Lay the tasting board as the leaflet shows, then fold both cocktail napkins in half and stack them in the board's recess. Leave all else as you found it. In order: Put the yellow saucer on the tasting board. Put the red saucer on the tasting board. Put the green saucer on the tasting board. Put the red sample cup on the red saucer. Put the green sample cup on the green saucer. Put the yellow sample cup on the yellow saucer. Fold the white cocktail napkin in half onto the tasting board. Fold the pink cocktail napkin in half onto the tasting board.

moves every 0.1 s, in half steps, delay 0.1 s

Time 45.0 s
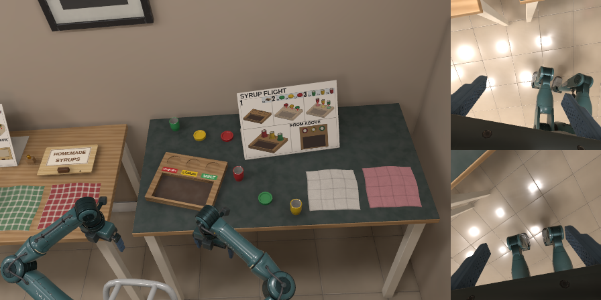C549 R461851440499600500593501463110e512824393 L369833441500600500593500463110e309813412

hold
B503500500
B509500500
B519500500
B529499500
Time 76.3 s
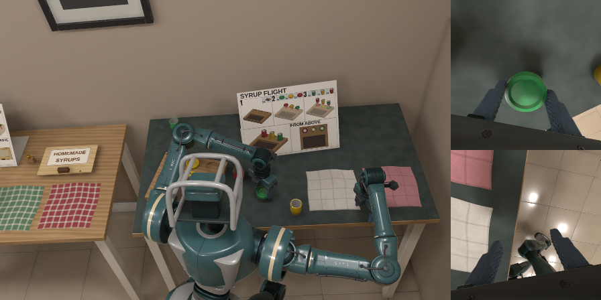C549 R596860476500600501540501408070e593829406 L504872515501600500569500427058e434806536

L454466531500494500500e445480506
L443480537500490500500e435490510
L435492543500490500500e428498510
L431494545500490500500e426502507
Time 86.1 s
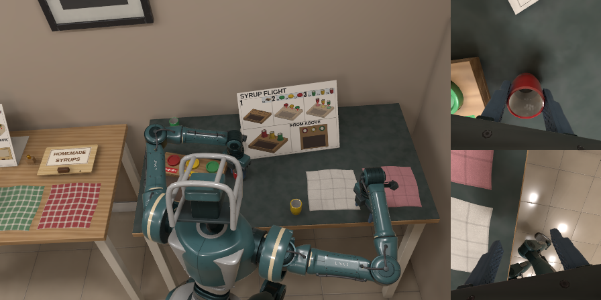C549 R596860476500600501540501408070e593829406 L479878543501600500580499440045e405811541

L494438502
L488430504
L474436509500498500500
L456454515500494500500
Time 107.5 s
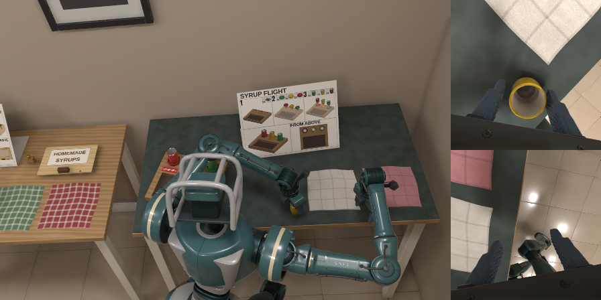C549 R596860476500600501540501408070e593829406 L536878499519598509548499412058e459810524

hold
L500500500500500500497
hold
L500500500500500500497
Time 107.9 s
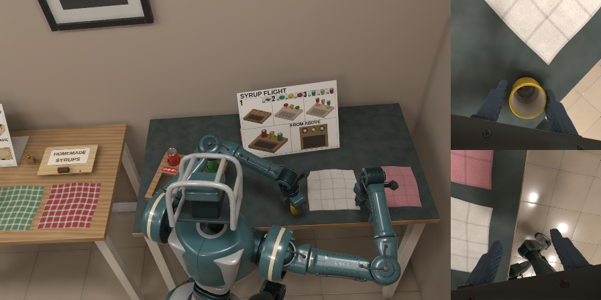C549 R596860476500600501540501408070e593829406 L536878499519598509548499412052e459810524

hold
L500500500500500500497
hold
L500500500500500500497
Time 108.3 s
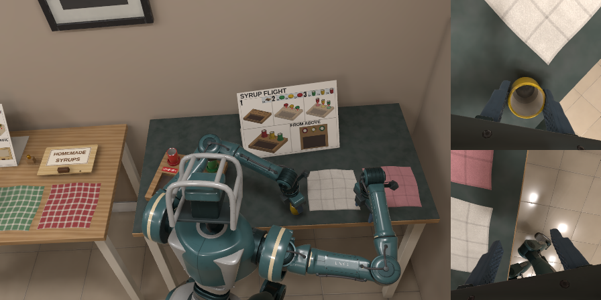C549 R596860476500600501540501408070e593829406 L536878499519598509548499412046e459810524

hold
L500500500500500500497
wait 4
L498484501500500500497e495484496
L494464502
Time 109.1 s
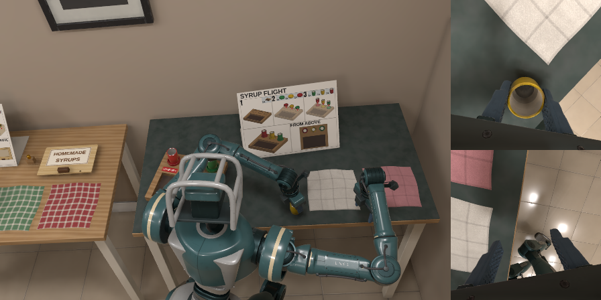C549 R596860476500600501540501408070e593829406 L536877499519598509548499412044e459810524

L488442504
L482432506
L471438511500498500500
L457454516500494500500
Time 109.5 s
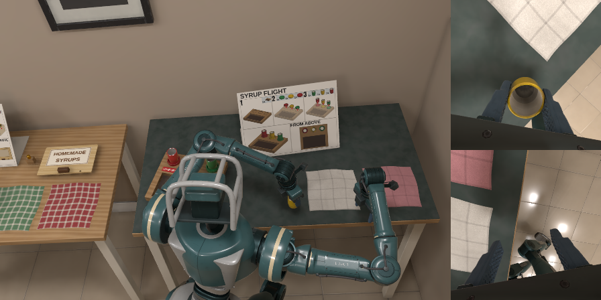C549 R596860476500600501540501408070e593829406 L533866500519598509548499412044e455805524

L442476522500488500500
L431492528500484500500e440478526
L426498531501484502500e434480525
L425498532501484502500e430486523
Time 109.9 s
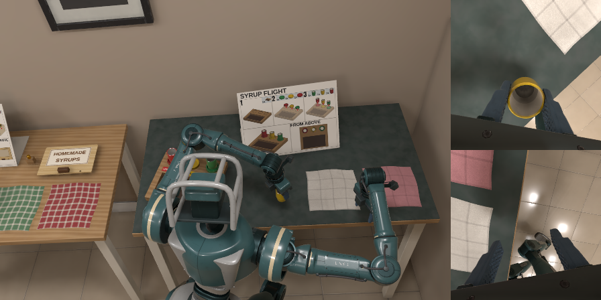C549 R596860477500600501540501408070e593829406 L521861505519598511555499417044e444800528

L422500532498484501500e426492524
L419500534498484501500
L422500532500484500500
L425502530501484502500
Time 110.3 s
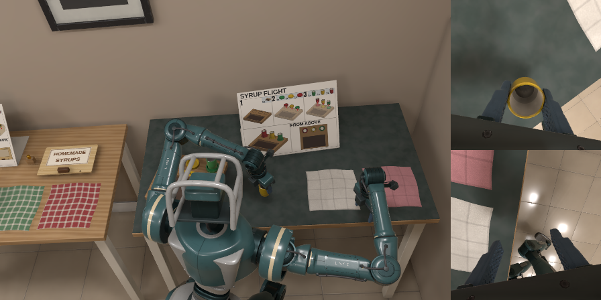C549 R595860476500600501540501408070e593829406 L504861512517598513565499424044e429798533

L425500530501484502500
L422500529498484501500
L418500530498484501500e417500501
L418500530500484500500e415500495
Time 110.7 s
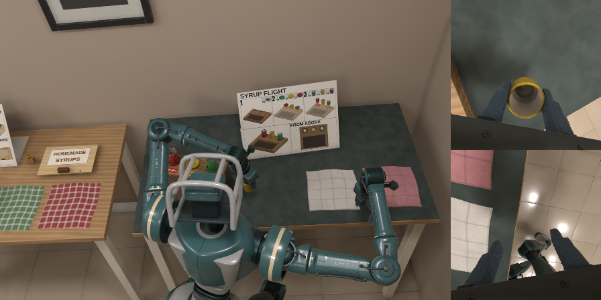C549 R596860476500600501540501408070e593829406 L489861518515598515573499432044e413798536

L422500532501484502500e415506492
L425500532501484502500e420512492
L428500530498484501500e422514488
L427498528500484500500
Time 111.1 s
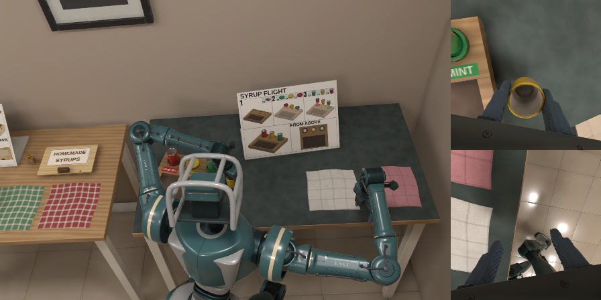C549 R596860477500600501540501408070e593829406 L472861524513598517580499440044e395800535

L427500528500484500500
L426498531501484502500
L424500531500484503500
L424502531498484501500
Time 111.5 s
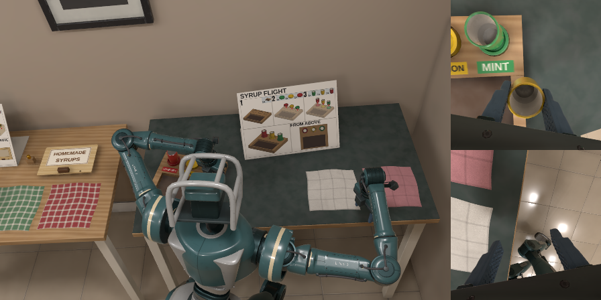C549 R596860476500600501540501408070e593829406 L457861531511598518587499450044e379804531

L424502531500484500500
L425500532501484502500e432528461
L427496536501484502500e439526457
L432494542500484500500e449528463
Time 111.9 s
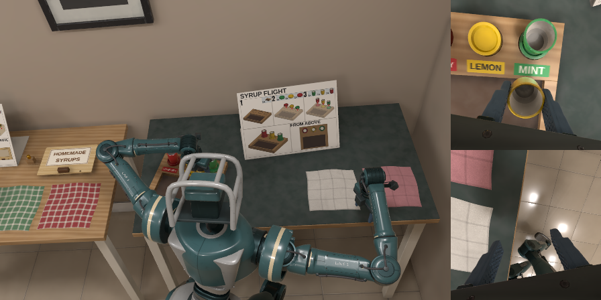C549 R596860476500600501540501408070e593829406 L441861537509598519592499460044e363811524

L444498553500488500500e464526474
L461500563501492502500
L480504571501494502500
L491504576500494500500
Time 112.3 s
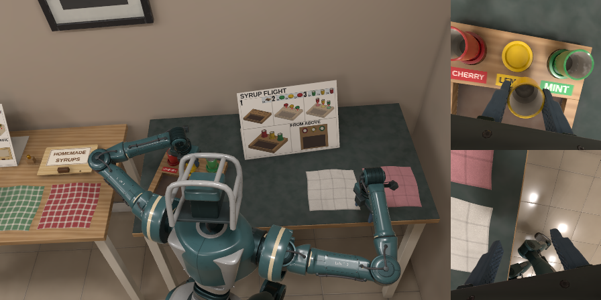C549 R595860476500600501540501408070e592829406 L431861549508598520595499467044e355816518

L498514566
L501522546
L502526526501500502500
L501524512
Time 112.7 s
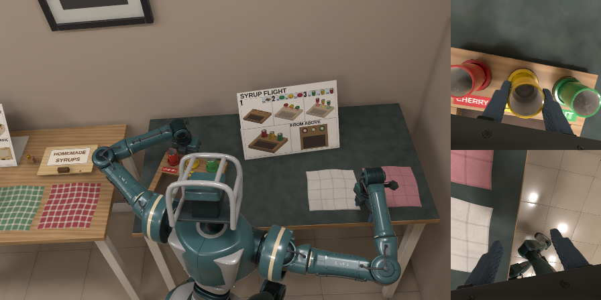C549 R596860476500600501540501408070e593829406 L430864561507598519595499470044e358817521

L500516503
L500506500
hold
hold
L499502498
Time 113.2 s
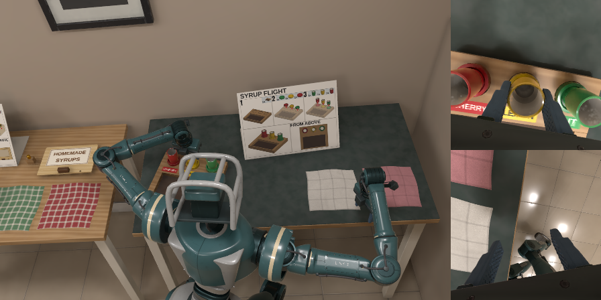C549 R596860476500600501540501408070e593829406 L431867562507598520595500470044e358817521

L496502495
L495504494
L496504495
hold
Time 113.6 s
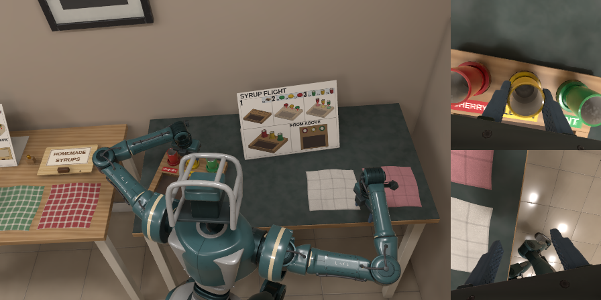C549 R596860476500600501540501408070e593829406 L430868561507598520595500469044e357818521

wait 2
L500502500
L500504500
L502506499
hold
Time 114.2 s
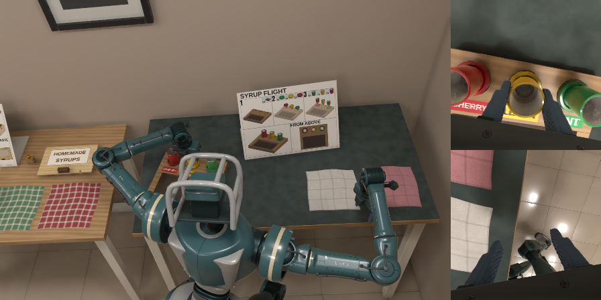C549 R596860476500600501540501408070e593829406 L430868561507598520595500470044e357818521

L500504500
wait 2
L500506500
L501506502500500500518
hold
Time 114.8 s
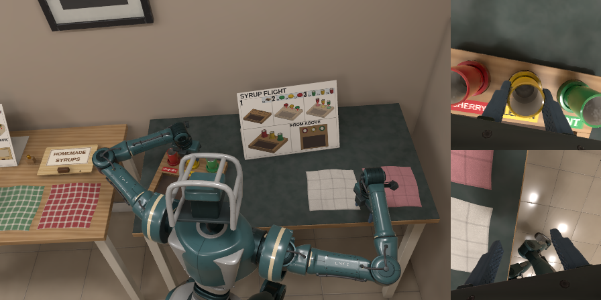C549 R596860476500600501540501408070e593829406 L430869561507598520595500470046e357818521

hold
hold
L500500500
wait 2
R491500504500502500500 L499482498
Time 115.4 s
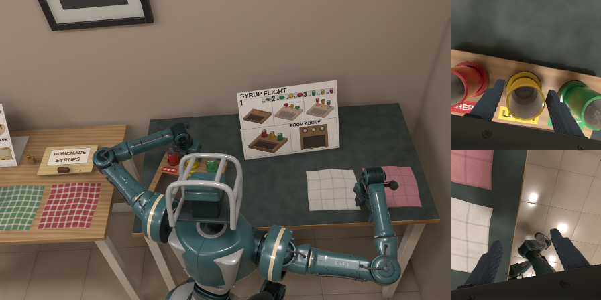C549 R596860476500600501540501408070e593829406 L430870561507598520595500469062e357819521

R483502510500506500503 L498464497
R473502514500510500500 L498444494e501478494
R469502518500512500496 L501434492
R465500520500512500500 L508440487498508501500
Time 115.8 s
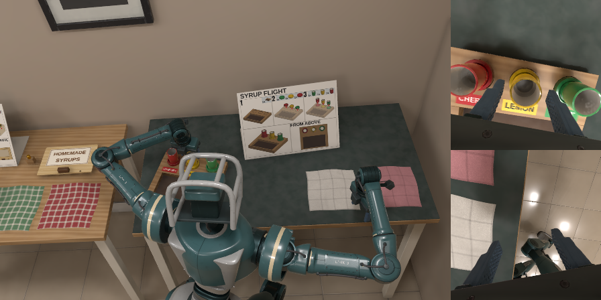C549 R591860479500600501535501406073e593828407 L430861560507598520595500470062e357817520

R465500520500512500494 L516460481497516502503
R465500520500514500500 L525482477497524502500
R465498520500514500500 L534494473497528502497
R464498519500512500500 L538502470495532504500
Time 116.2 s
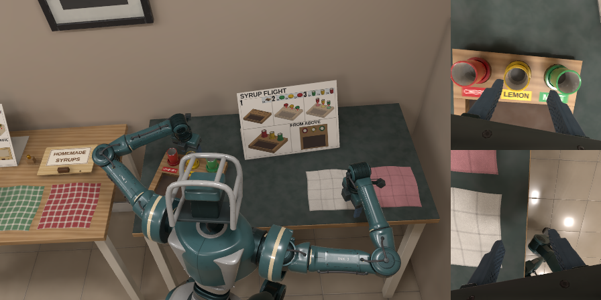C549 R584860483500600500526500403065e594827411 L434854556508598518591500458064e359813521

R464500519500512500497 L539502472495532504497
R467500519500514500507 L537504473497530502500
R467500519500514500500 L537504473497530502496e524486512
R467502519500512500500 L536504471495530504500e527484513
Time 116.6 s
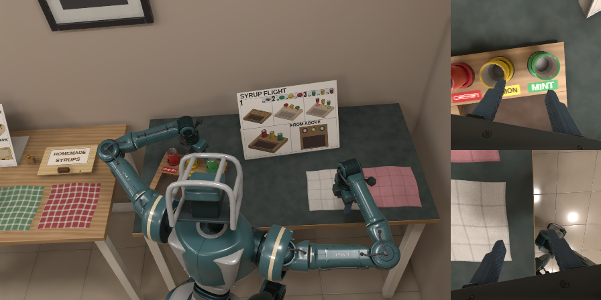C549 R577860487500600500516500401062e594826417 L442854550509599513579501439055e364811525

R467502519501512502497 L536502471495530504500e528486514
R468502521501514502500 L536502471497532502500
R465502520500514500496e500488527 L536502471496532501500
R465500520500512500500e498484528 L538502470494530502500
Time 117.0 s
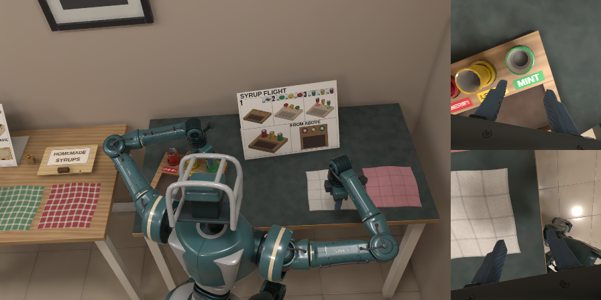C549 R570860491500600501507501400057e594825422 L449855544509599508563501422055e370808527

R465498520500512500500 L540502473495530504497
R467500519500514500500 L542504477498530504500
R467502519500514500497 L544504478500532503500
R465502520500512500500 L548504480498532501500
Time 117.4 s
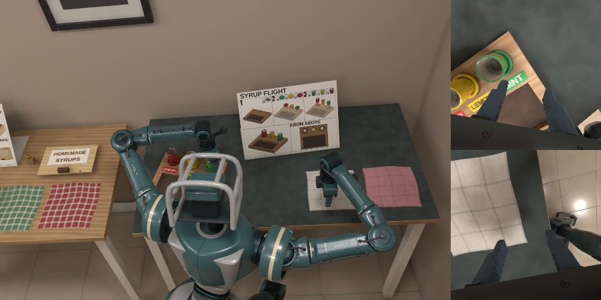C549 R563860495501600500497500400054e594822429 L457856539508600504545500411052e377806531

R465502520500512500500 L553504484500530503500
R464502519501514502500 L555506487500530503500
R464500519501514502496 L557504486500532503496
R465498520500512500500 L555506487500532503500e558492512
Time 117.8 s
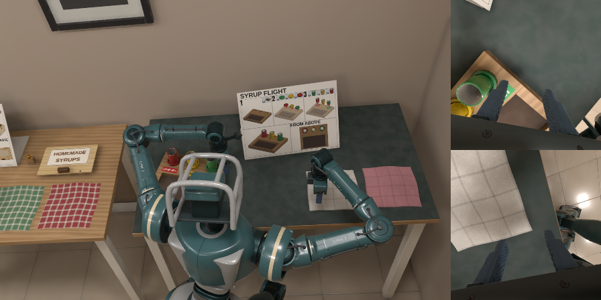C549 R556861499500600500488500401050e593821435 L468856535506600501524500403052e389804535

R466498522500512500500 L555506487501530502500e559492509
R467498519500514500500 L554506486501530502500e557496508
R466498517500514500497 L555504484500530503500e560500508
R466500517500512500500 L554506483500530503500e561500505
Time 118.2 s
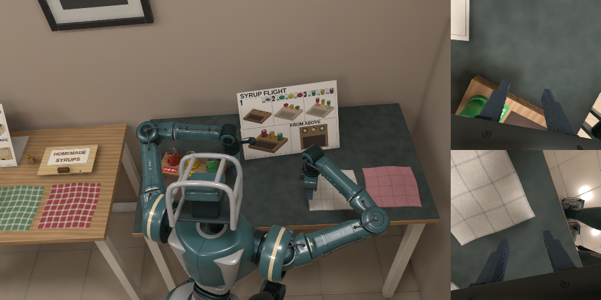C549 R549860503501600500478500402047e591820443 L480858532504600501501500400048e401803538

R466502517500512500500 L556506482500530503497e561502503
R466500517500514500500e487486529 L554506483500532503500e560504501
R467500519501514502500 L551506485500530503500e556504499
R471500518501510502500 L546504489500526500500
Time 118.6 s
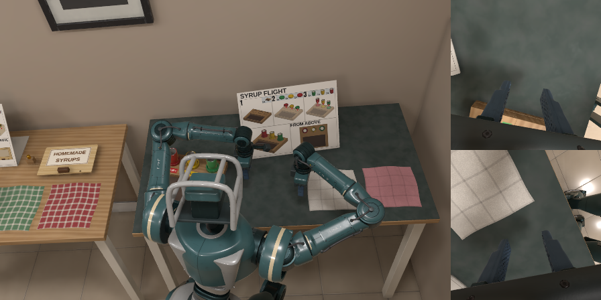C549 R541860507501600500469500405047e589818450 L491859528502600499479499402045e414804538

R475502516500508500497 L540502491500522500500
R481502511500506500500 L530502493501518502500
R489500508500506500500 L521502495501512502500
L512502496500506500500
